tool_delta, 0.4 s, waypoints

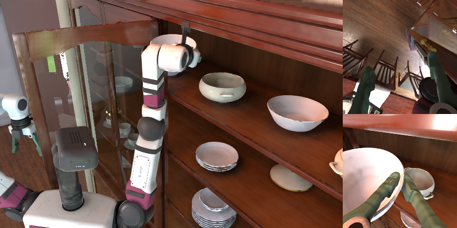R 71 303 974, 31 21 93, 90 26 -35, 3. L -563 710 985, 0 100 0, 99 0 -16, 100. Camera 851, 0 48 88, 100 -1 0

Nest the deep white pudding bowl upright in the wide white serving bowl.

R498560488451522514498 L499500500
